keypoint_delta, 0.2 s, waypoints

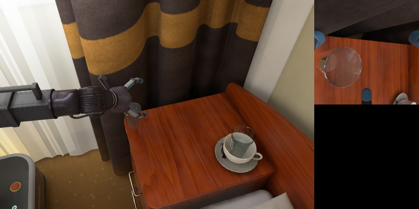R -83 704 656, 40 66 64, 91 -38 -17, 123, tips 0 -69 147, 61 35 147, -60 35 146. Camera 1384, 0 75 67, 100 0 0

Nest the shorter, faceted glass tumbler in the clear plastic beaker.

R506511511494512475482532489t500505500i495497500m505497500
